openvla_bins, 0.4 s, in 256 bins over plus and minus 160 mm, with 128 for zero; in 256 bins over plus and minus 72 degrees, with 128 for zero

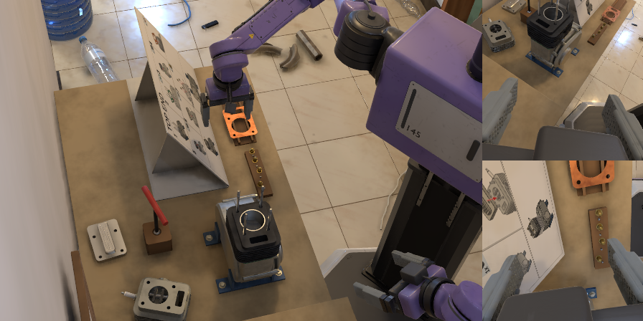R -36 -108 1846, -4 59 80, 97 -18 19, 94. L 257 210 1400, -56 -15 82, 75 -51 42, 94. Base. Camera 1592, 5 -59 -80

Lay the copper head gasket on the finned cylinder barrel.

142 111 189 128 128 128 255 128 128 128 128 128 128 255 128 128 128
